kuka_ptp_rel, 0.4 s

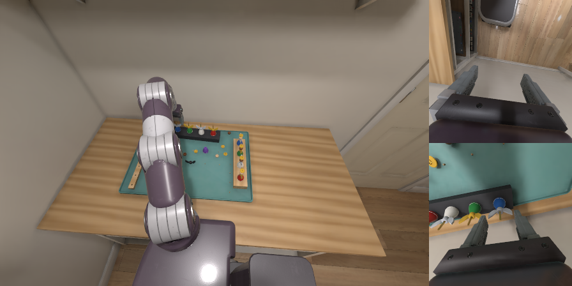R joints 74 57 7 66 -6 40 25, 203 -739 911, -1 -21 -98, 100 -7 0, 58. L joints -16 6 21 99 0 54 16, 404 88 1074, 0 0 -100, 0 100 0, 94. Torso joints 723. Base. Head -86 52. Camera -53 -78 1592, 4 -61 -79, -100 -7 0

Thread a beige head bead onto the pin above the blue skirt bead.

R: PTP_REL {A1 -0.30, A2 -5.27, A3 0.13, A4 3.61, A5 0.64, A6 1.31, A7 -2.27}
R: GRIP(55.1)
